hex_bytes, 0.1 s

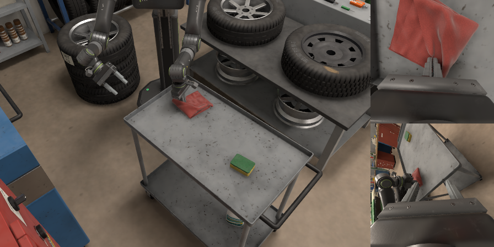R -347 1053 1156, 71 62 -34, -70 68 -22, 70. L -44 1199 1198, 11 99 5, -52 9 -85, 3. Camera 2001, -2 76 66, 100 3 0

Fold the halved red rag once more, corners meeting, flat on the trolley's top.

8008008008008008005CE7FD7F37E8800800800F76
